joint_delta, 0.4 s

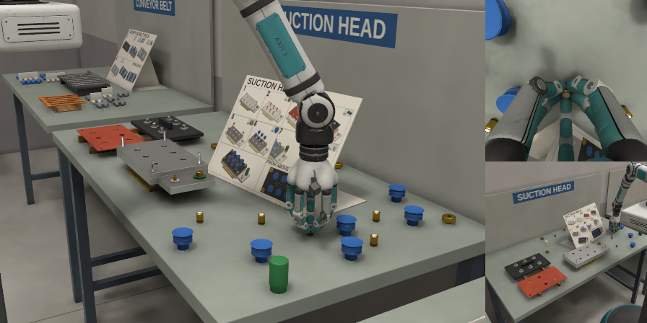R joints 33 80 70 0 30 -122, 553 -326 27, 0 0 -100, 2 100 0, 14, tips 0 -14 147, 14 -5 147, 9 12 147, -9 12 147, -14 -5 147. Torso joints 919. Base. Camera -155 -1167 526, 51 80 -31, 84 -54 0

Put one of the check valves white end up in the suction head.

R499483519500497502486t500509495i488504493m492489493r508489493l512504493
